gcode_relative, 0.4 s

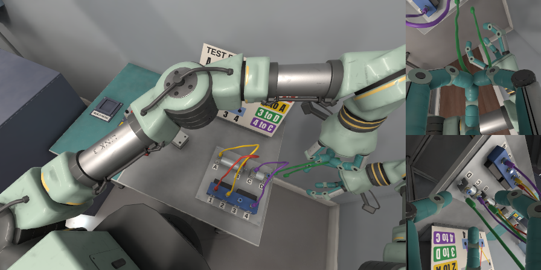R 602 -226 194, -28 43 -86, -47 72 52, 65, tips 0 -40 146, 35 20 147, -35 20 146. L 557 -161 381, 10 -31 -94, 96 27 1, 1, tips 0 8 134, 8 -4 129, -6 -6 134. Base. Camera 223 -6 765, 41 25 -88, 65 -76 9

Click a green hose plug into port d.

T1 G91 G1 X-9.0 Y12.6 Z-13.2 A0.0 B0.0 C0.0 S64.9
T2 G91 G1 X13.3 Y7.6 Z-0.1 A-0.4 B0.3 C1.6 S0.0
